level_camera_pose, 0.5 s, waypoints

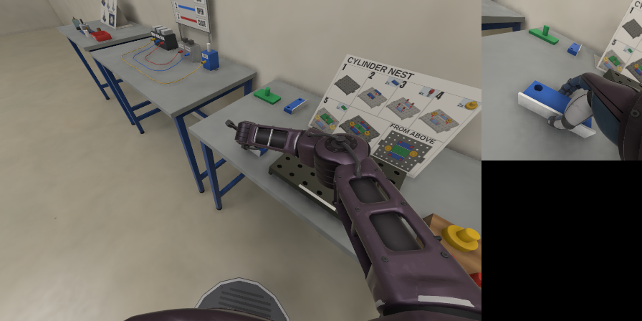R 45 502 520, -20 94 28, 72 -6 69, 45, tips 13 12 104, 20 69 105, 5 69 105, -8 34 53, -18 33 49. Base. Camera 521, 0 76 65, 100 0 0
R511625380480594528572494569045t500500500i500500500m500500500r500500500l500500500 B500500500

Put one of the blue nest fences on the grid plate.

R514610379481594528573495568030t502522495i499489499m500489498r500500497l500500496
